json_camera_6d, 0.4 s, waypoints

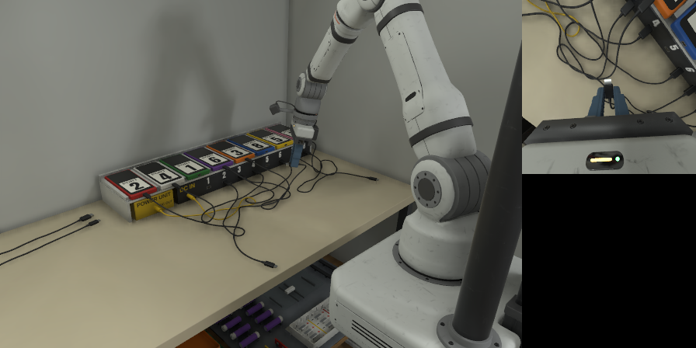R 97 -37 1271, -18 89 41, -6 -43 90, 15. Base. Camera 600, 0 -90 -43
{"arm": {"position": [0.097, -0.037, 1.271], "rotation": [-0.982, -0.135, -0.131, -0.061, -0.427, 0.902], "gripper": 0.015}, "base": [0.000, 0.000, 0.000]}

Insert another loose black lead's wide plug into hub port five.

{"arm": {"position": [0.089, -0.046, 1.309], "rotation": [-0.954, -0.263, 0.142, 0.244, -0.412, 0.878], "gripper": 0.000}, "base": [0.000, 0.000, 0.000]}
